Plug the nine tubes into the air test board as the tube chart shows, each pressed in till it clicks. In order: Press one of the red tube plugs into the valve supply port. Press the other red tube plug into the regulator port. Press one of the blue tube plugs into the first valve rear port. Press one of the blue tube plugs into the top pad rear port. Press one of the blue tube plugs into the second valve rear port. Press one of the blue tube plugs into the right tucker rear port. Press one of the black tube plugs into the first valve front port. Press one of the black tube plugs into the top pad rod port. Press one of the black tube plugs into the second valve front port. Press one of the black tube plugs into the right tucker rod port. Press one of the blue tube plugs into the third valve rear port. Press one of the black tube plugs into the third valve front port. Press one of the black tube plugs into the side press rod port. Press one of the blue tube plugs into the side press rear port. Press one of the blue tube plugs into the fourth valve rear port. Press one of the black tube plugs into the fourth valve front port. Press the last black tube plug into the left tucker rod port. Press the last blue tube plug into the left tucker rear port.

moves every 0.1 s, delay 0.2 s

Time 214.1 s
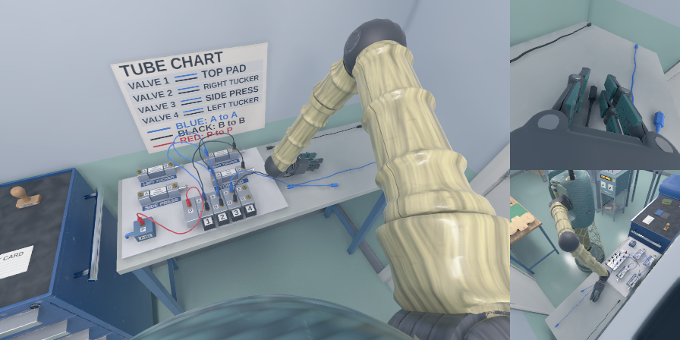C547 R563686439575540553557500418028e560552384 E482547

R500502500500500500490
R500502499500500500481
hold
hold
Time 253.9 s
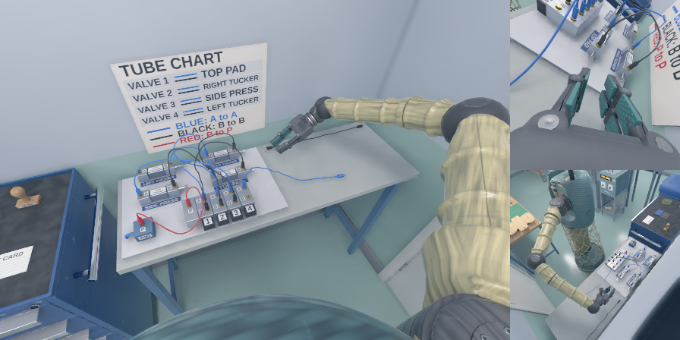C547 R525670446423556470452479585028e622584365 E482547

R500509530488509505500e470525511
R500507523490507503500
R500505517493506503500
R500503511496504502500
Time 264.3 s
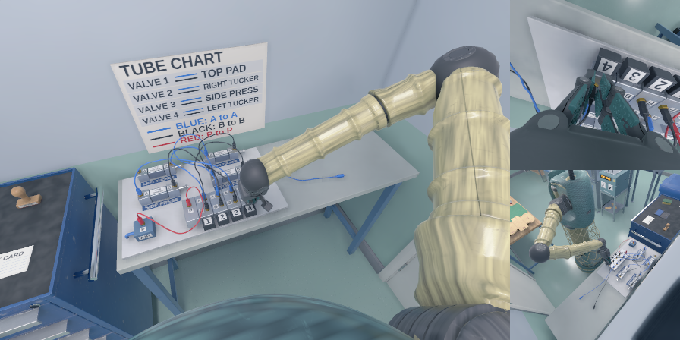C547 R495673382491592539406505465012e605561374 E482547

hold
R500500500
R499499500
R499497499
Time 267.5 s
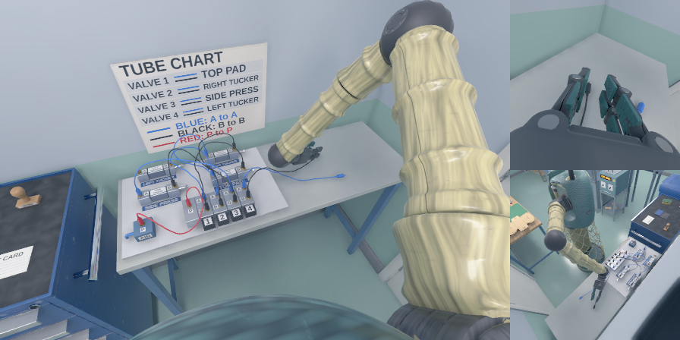C547 R561673443566543562567504426028e575544380 E482547

R502501503500498499500
hold
hold
hold
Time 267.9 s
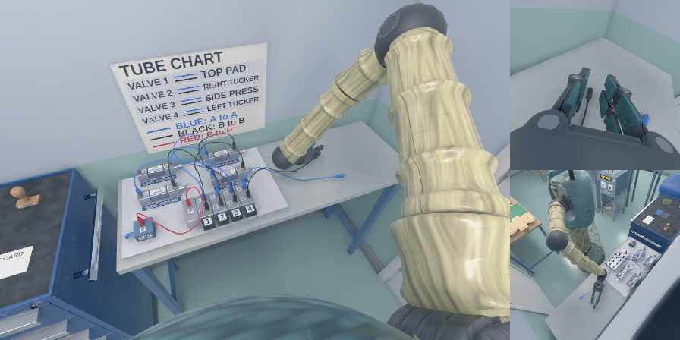C547 R563675446564540566572500431028e574545380 E482547

R504509505
R509518510e501517504
R509520510e502519504
R507517508e501515503
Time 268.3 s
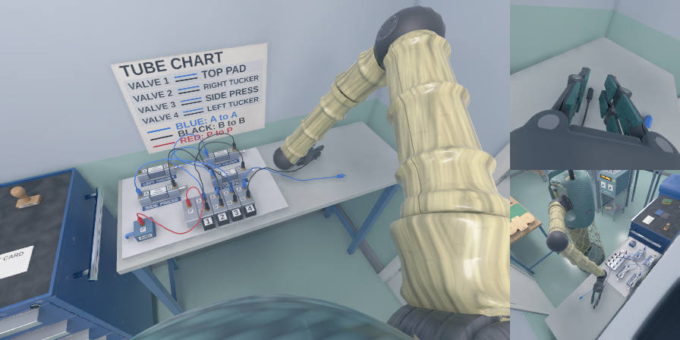C547 R565679449564540566572500431028e574548381 E482547

R504514504e499514503
R502510502
R500506500
hold
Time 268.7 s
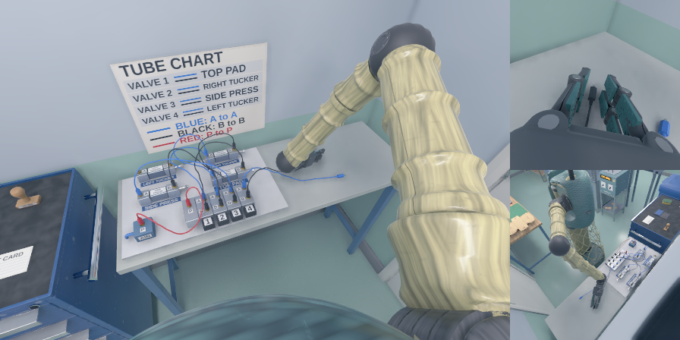C547 R567685451564540566572500431028e574553382 E482547

R500502500500499500472
hold
hold
hold
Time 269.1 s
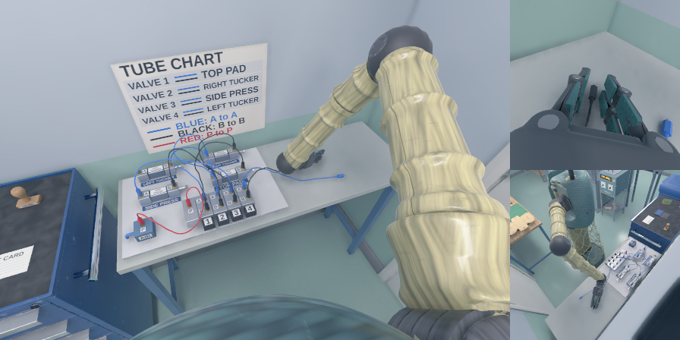C547 R567686451563540567572500431023e574554383 E482547

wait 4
R499489499499500501500
R497475496497500502500e510476493
R490465487493501507500e523461486
R483461477488501512500e530456481
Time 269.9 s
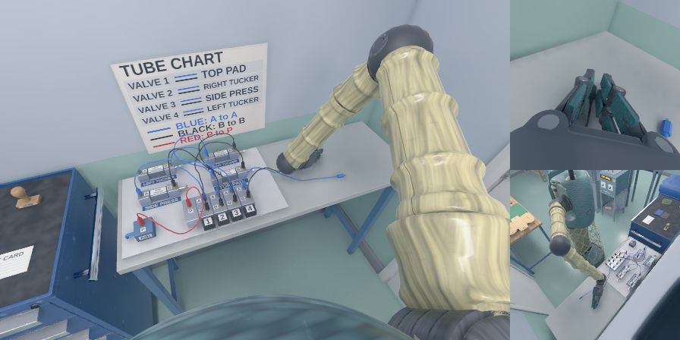C547 R567684451563540566573500431014e574552382 E482547

R475461471486502516500e537454476
R471464467486504519500e537462475
R468465465491509521500e535471476
R466465463497516522500e531478479
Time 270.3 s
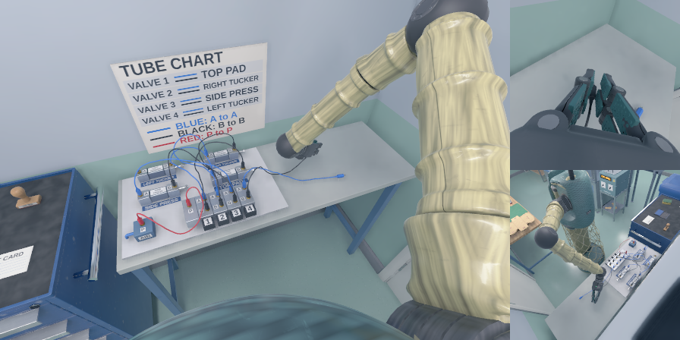C547 R558667441554562556571502430014e590531372 E482547

R466467463504522521500e522487485
R466470466509527520500e515492490
R467473468511529519500e509496494
R469474470512529519500
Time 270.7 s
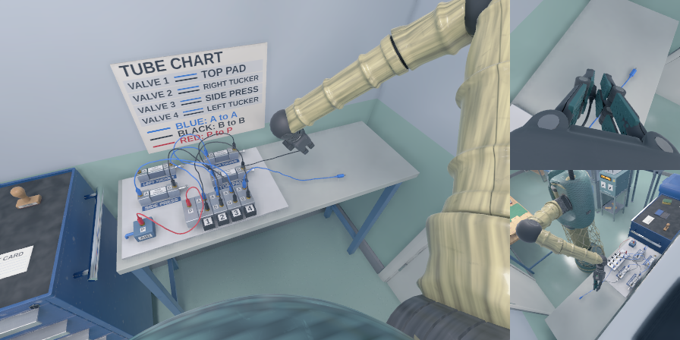C547 R546654427544577545553519417014e599525366 E482547

R470475471512529519500
R469474470512530519500e502494496
R466474471512530518500e498496499
R464475472511530518500e493495501
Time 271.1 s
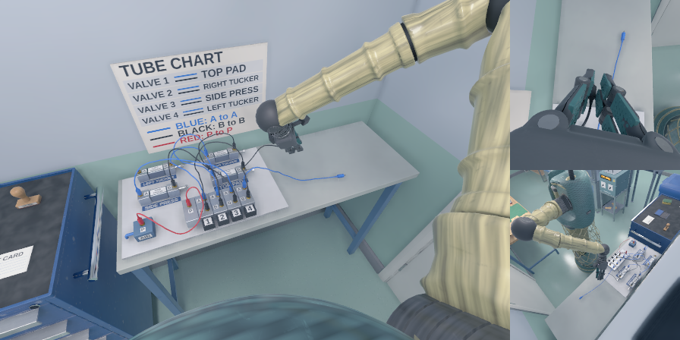C547 R531641412538583541499545411014e602522363 E482547

R461476474511530518500e487494503
R457476476511530518500e482493504
R452477479509530519500e476492505
R448478482508531519500e471492507
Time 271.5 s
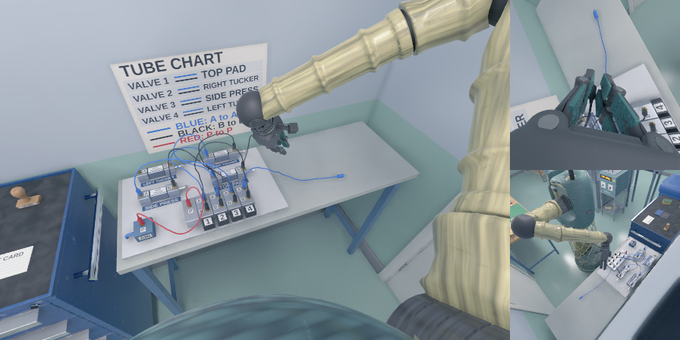C547 R515631401533585540449552431014e597519363 E482547

R444481487507531519500e467495509
R441484492507531519500e463497510
R439489498505531518500e458500512
R438493504504532517500e455503512
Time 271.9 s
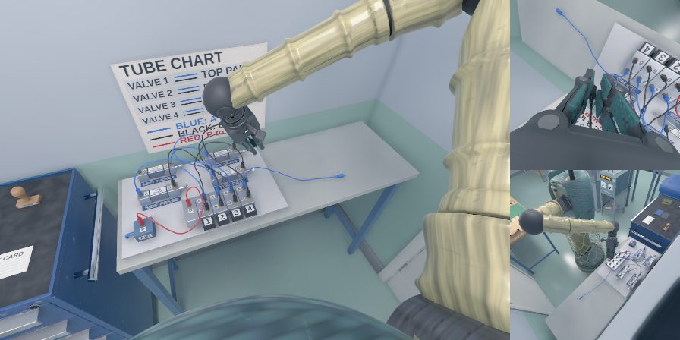C547 R492621394526589536413538469014e583516367 E482547

R439499512502532515500e453509513
R440505519501532514500e453514514
R443510526499531513500e454519514
R445514530498530511500e454523513
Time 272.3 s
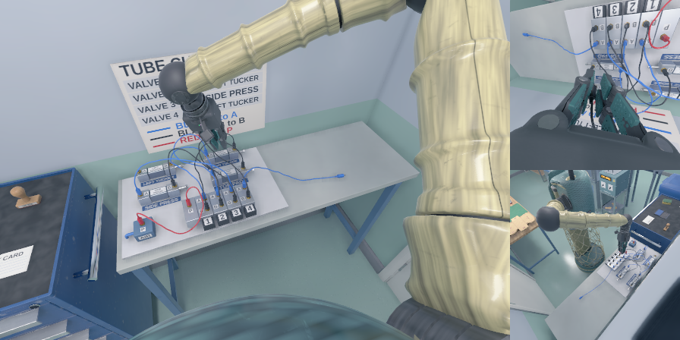C547 R470619396522593531402519510014e568517371 E482547

R447517531499528509500e454526511
R449521530500525508500e452527509
R450526527502521505500e448527506
R450531524504518502500e442528502
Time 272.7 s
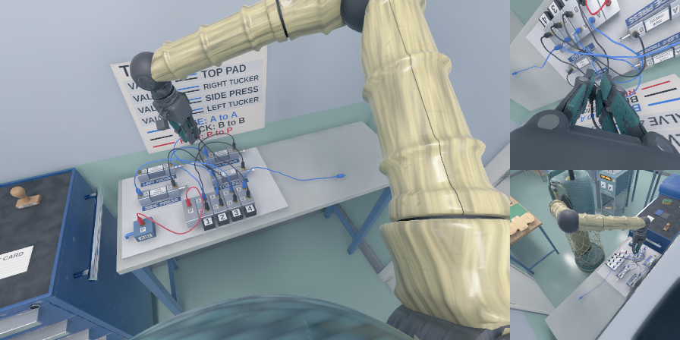C547 R446625408518596519414506551014e547527376 E482547

R452538519507513498500e436529497
R455541514509508495500e434530493
R461542510510504493500e436532490
R467539507509503493500e443530487
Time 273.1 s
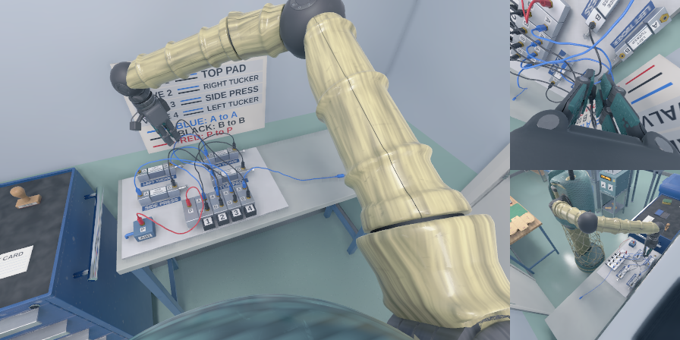C547 R426637418521596518431502573014e522539377 E482547

R478536505507502495500e459526489
R487530503504501497500e474522493
R495524501502500499500e488518498
R499518500
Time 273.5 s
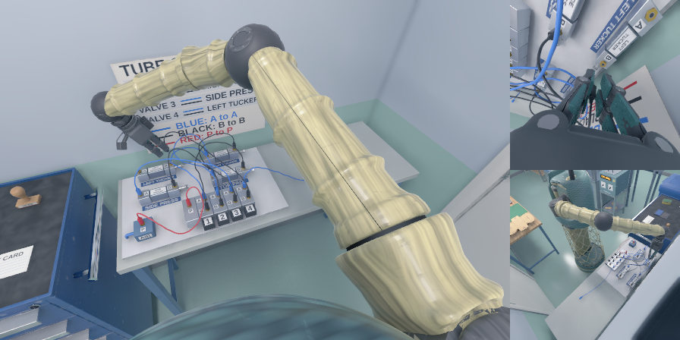C547 R412654422531591527435500576014e499552373 E482547

R500512500
R500508500
R500504500
R500501500
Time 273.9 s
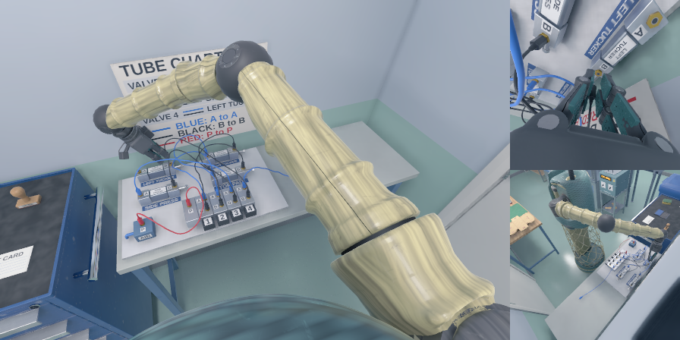C547 R410663422532590528435499576014e495558372 E482547

hold
hold
hold
R498507502
R498514504
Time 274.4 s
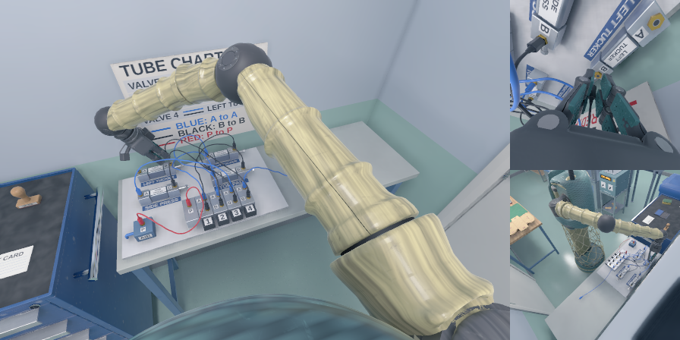C547 R410664422532590528435499576014e495559372 E482547

R498516504
R499513502
R500511500e499510501
R500510500e499510501
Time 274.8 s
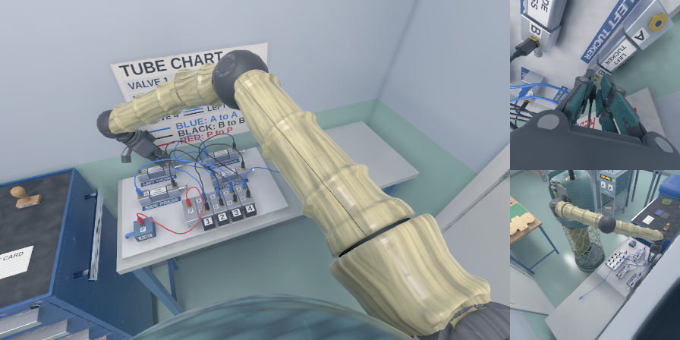C547 R410669424532590528435500576014e493563371 E482547

R500512500e500508500
R500514500e499508500
R500513500e503507501
hold
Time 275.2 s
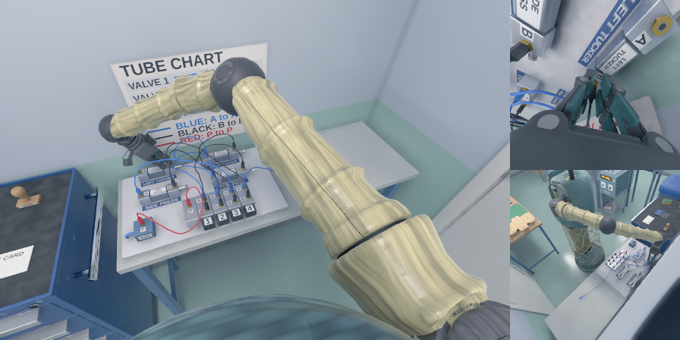C547 R409672424533590529435499576014e491565372 E482547

hold
hold
hold
R500505500
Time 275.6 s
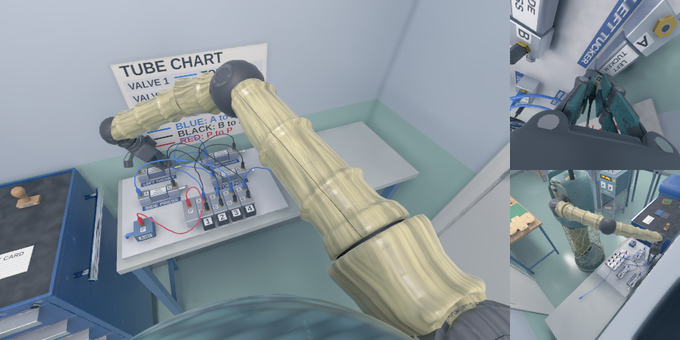C547 R409673424533590529435499576014e491566372 E482547

R500502500499500501514
hold
R500500500499500501500
hold
R499497498
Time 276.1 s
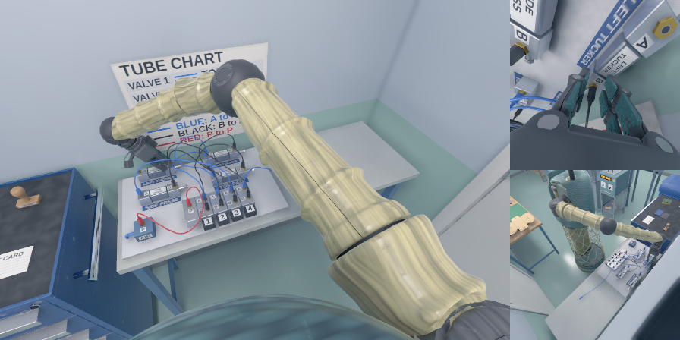C547 R410674424533590529435499576028e492566371 E482547

R494489494
R489477490
R486462486e497477495
R485451485e498474495
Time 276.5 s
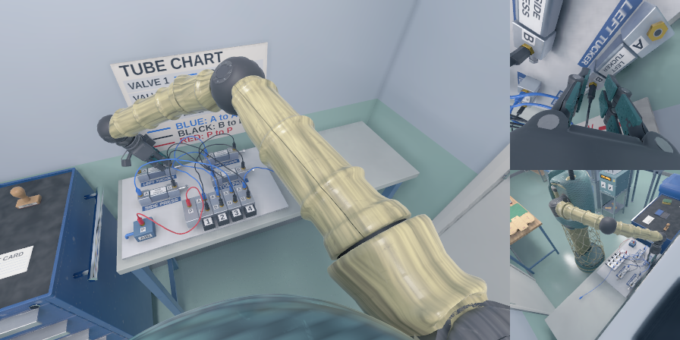C547 R408670422532590528435499576028e492565371 E482547

R490444488e502468495
R496441491e507463495
R505440491498497499500e515460497
R516442486497493498500e525458500
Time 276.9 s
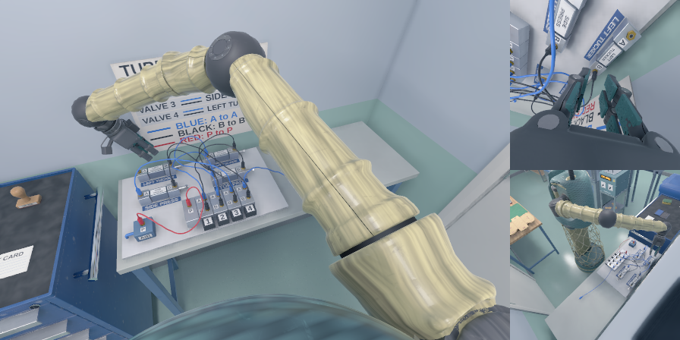C547 R403649417532590529435499576028e491553369 E482547

R530452480495489497500e538459504
R542465474492484495500e548463506
R550477471490481494500e553470507
R554485470490479494500e556476507
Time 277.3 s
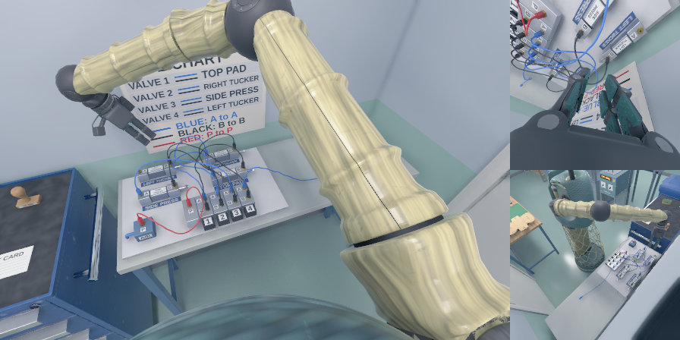C547 R414625408531591528424506564028e508531370 E482547

R556488469490478494500e556480506
R556489469489478493500e555483504
R556489470489479493500e554486502
R556491471489479493500e554490501
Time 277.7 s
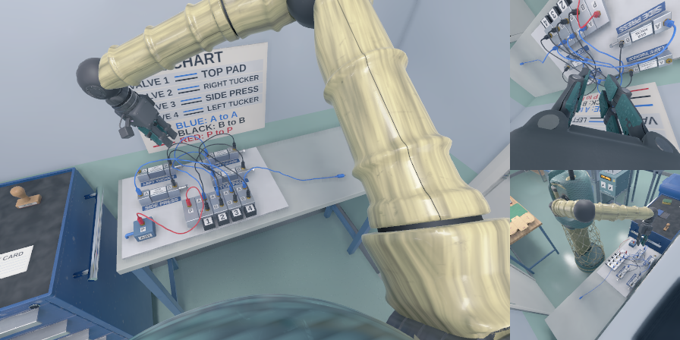C547 R438618395530592526408520535028e532521372 E482547

R558493475489478493500e556494500
R560496480488478493500e557498499
R562500488488478492500e558502498
R563504495488478492500e558507497
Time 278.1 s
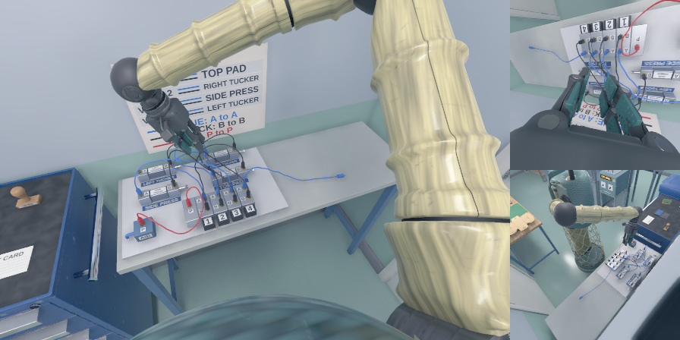C547 R462615385531593522405532499028e557517372 E482547

R563509502487478492500e557511496
R562512509487479492500e555514495
R560515515488480493500e552517494
R558517520489481493500e547518493
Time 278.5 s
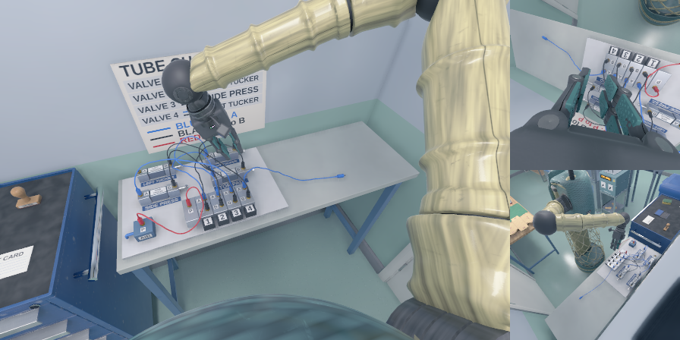C547 R489618385534592516415538463028e582521370 E482547

R557518522489481492500e543518492
R557519523489480492500e540518491
R557519523489480493500e539517489
R557519523489481493500e536515488
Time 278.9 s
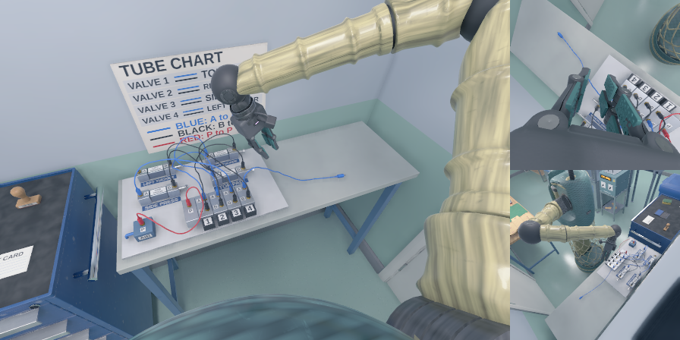C547 R511624393539591512431538438028e597527368 E482547

R557519523489481492500e534516488
R556519523489481492500e531515488
R555521522489481492500e526514489
R555524522490482490500e520513492
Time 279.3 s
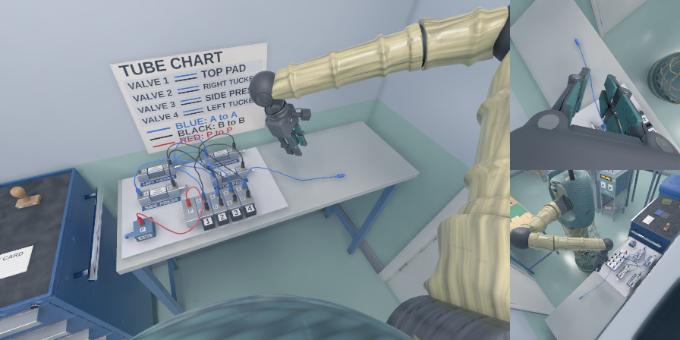C547 R538633404546588509460530414028e617536361 E482547

R552530521490483486500e507512500
R548537519490484482500e493511509
R541542517490485478500e478512518
R535544515492487476500e466514525
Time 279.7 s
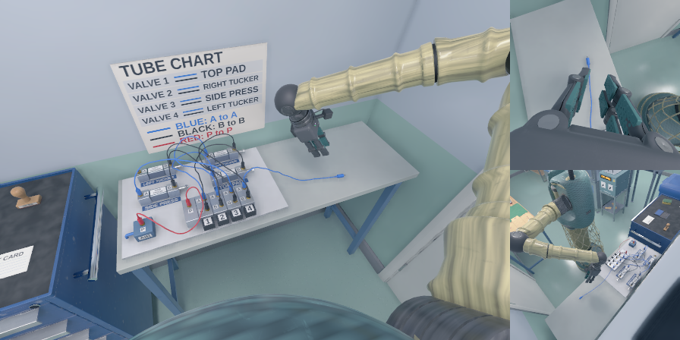C547 R561646413560580509488520403028e620541361 E482547

R529543512493489477500e460516527
R525540510494490478500e462520525
R520533508495492482500
R516526506496493486500
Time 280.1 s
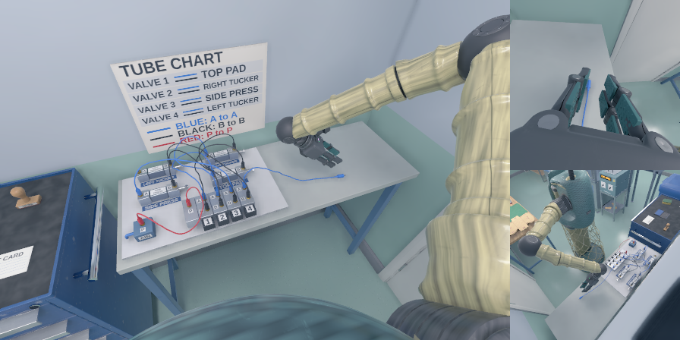C547 R575664418581557512509509401028e605548371 E482547

R511520504498495489500
R508515503498496492500
R505510502499497495500
R504506501499498497500e495507503
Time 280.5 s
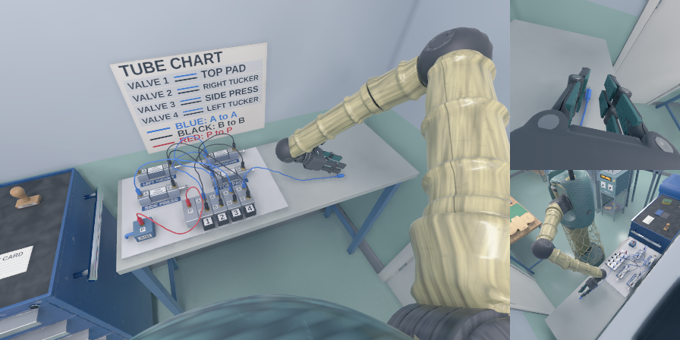C547 R579673420588544516517502401028e597553376 E482547

R502503500500499498500e500505501
R501501500500500499500
hold
R499499499
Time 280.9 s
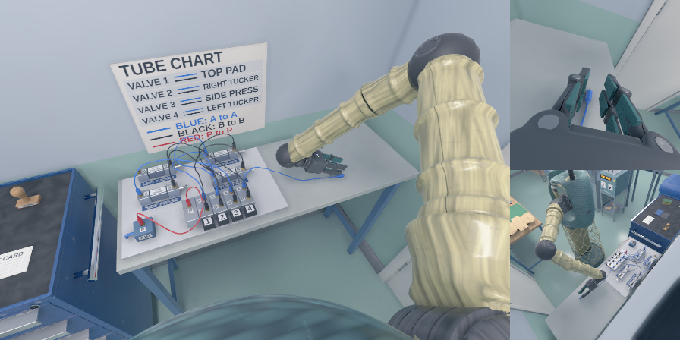C547 R581675421590540518519500402028e594556377 E482547

R499499499
hold
R500501500
R505509501
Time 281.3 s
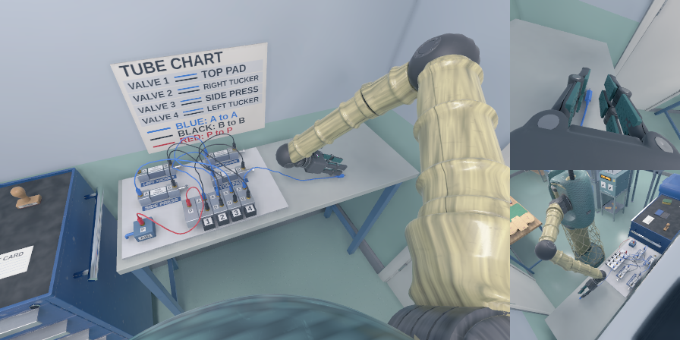C547 R581675421590540517519500402028e594556377 E482547

R509518502
R510520502e500514502
R507518501e502513501
R505514500
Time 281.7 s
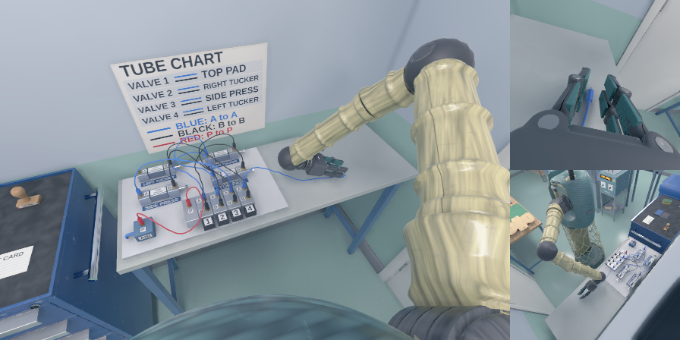C547 R584680422590540517519500402028e594558378 E482547

R502510500
R500506500
hold
R500503500500500501490
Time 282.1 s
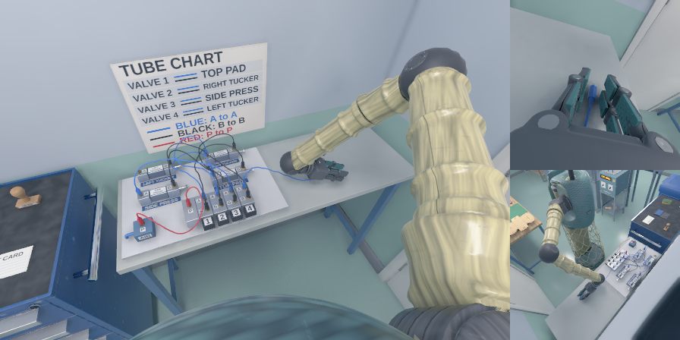C547 R586686422590540517519500402028e593563379 E482547

R500503500500500501490
R500503500500500501490
R500503500500500501481
hold
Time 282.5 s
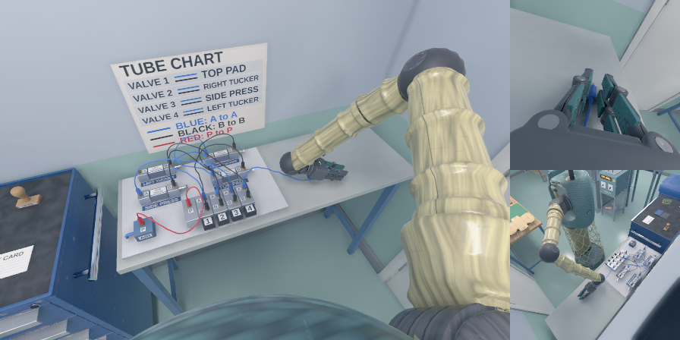C547 R586686422590539517519500402019e593563379 E482547

hold
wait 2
R499490500499500502500
R496476498499500504500e515480492
R487465494498500510500e525471486
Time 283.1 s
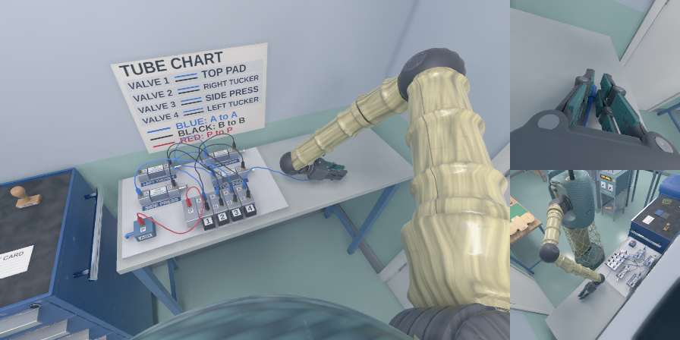C547 R586685422590540517519500402014e594562379 E482547

R478462490497500516500e532468481
R469462488498501521500e537470477
R464464486499503524500e539477475
R458465484503505523500e535483477
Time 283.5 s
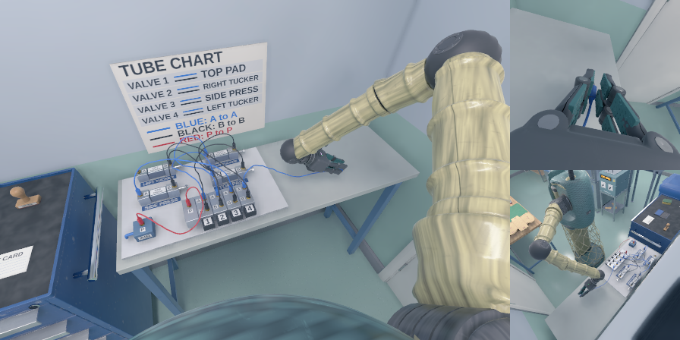C547 R579671419581556516519501402014e607549371 E482547

R453464483508509522500e525488482
R450465483513513520500e514490488
R448467483516515518500e508490492
R448468482519517517500e501490496
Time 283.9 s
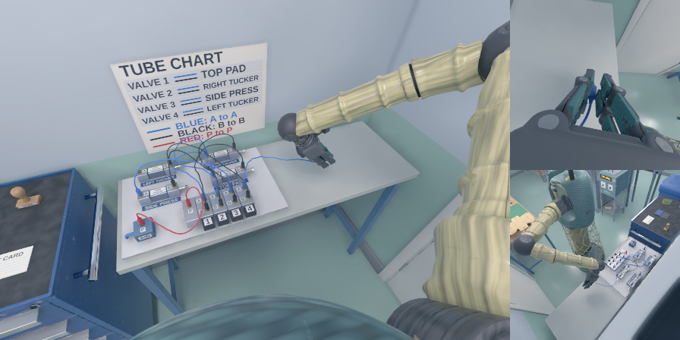C547 R560656413560579516508514401014e618543363 E482547

R448469483519519516500e495490500
R447469483519519516500e489489503
R446471483519520516500e483489506
R445471484517521516500e476489509
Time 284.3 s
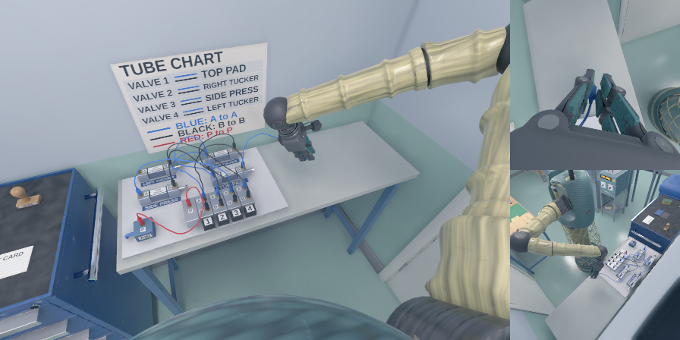C547 R538642405544586526476539411014e616538362 E482547

R445473485515522516500e472488511
R444475486514524516500e467489513
R443476487513526516500e463490514
R441479488510527517500e460492514
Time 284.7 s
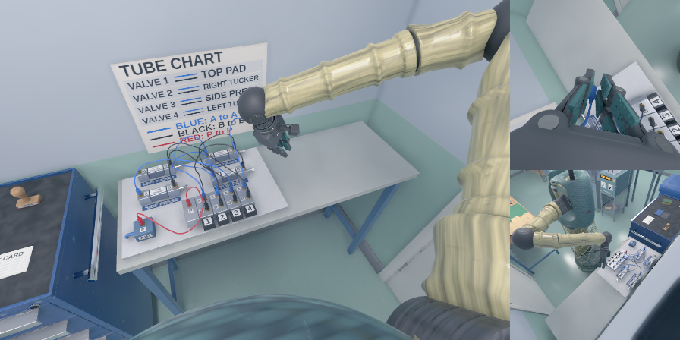C547 R518631399534587535445548432014e608534365 E482547

R440482490508528518500e459494513
R439486493507529518500e456496513
R438489496505528516500e453498513
R436494499503526514500e449501513
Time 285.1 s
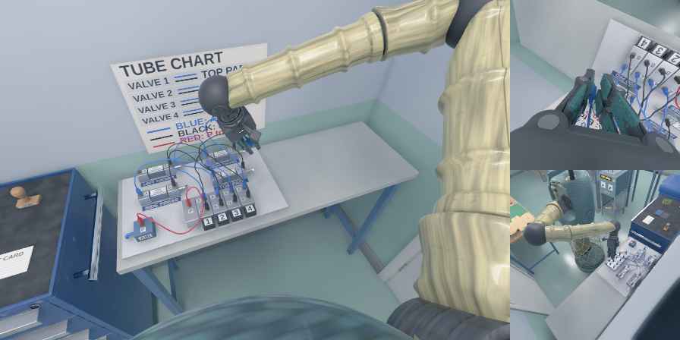C547 R493622394527589536414539468014e591530371 E482547

R436499503502525513500e447507513
R437503506501523511500e447509511
R438506509500522510500e446511509
R438508511499520509500e446513507
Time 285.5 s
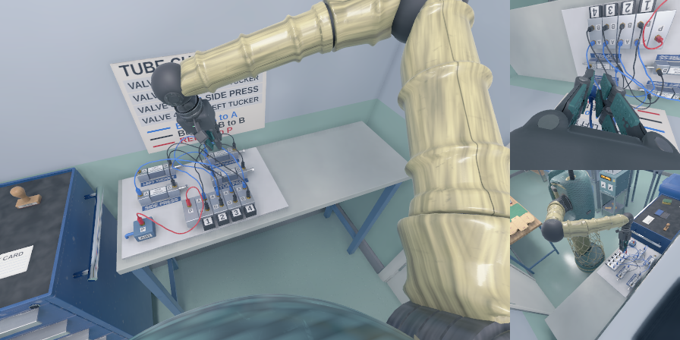C547 R466619394521592532402520508014e569531377 E482547

R439510512498519508500e447517506
R439512513498519507500e446520504
R439513514499519507500e446521501
R440515514499518506500e445522498
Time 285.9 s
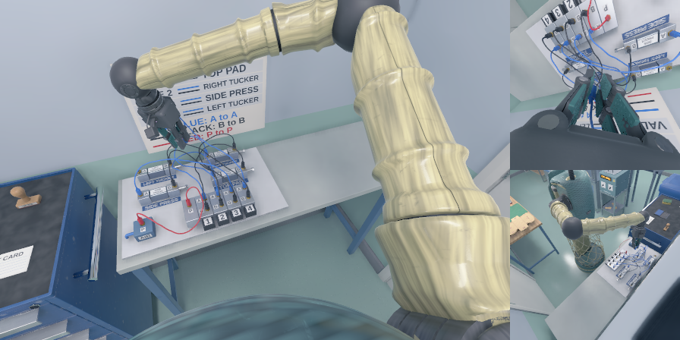C547 R440622398518596523408509537014e546536380 E482547

R441517513500516505500e444522495
R443523512503514503500e441523491
R446529512505512500500e437524486
R451536511507509496500e434528481
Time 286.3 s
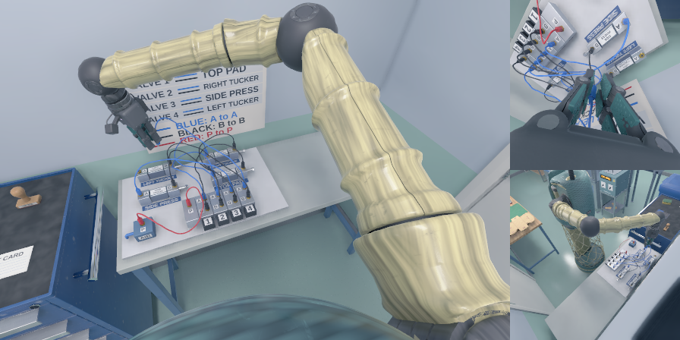C547 R414628404516597516421503561014e521546379 E482547

R455540510509506494500e432530476
R460542509510503493500e437533473
R467539507509502493500e445534472
R478536505507501495500e461529477
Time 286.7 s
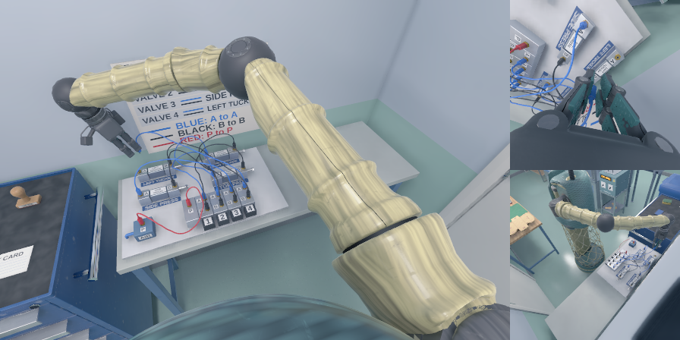C547 R393643409524595520431502572014e493558371 E482547

R488531503505500498500e477525487
R496524502502500499500
R500518501
R500512500
